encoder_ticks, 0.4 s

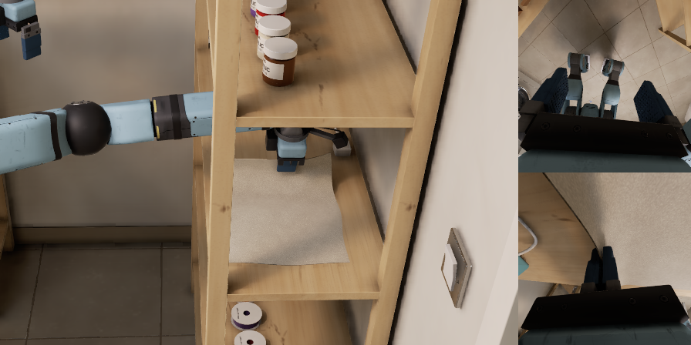R joints 77 1 69 43 -52 -93 6, 802 -530 959, 15 16 -98, -69 -69 -22, 2. L joints 81 11 -63 95 82 -115 80, 546 -4 1131, 0 0 -100, 0 -100 0, 94. Torso joints 280. Camera -374 -1369 2002, 64 49 -60, 64 -76 6
2920,2060,2828,2537,1451,986,2111,2,2965,2176,1326,3127,2983,737,2956,94,280

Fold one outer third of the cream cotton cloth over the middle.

2921,2057,2898,2647,1548,955,2009,1,2965,2175,1326,3127,2982,737,2956,94,280
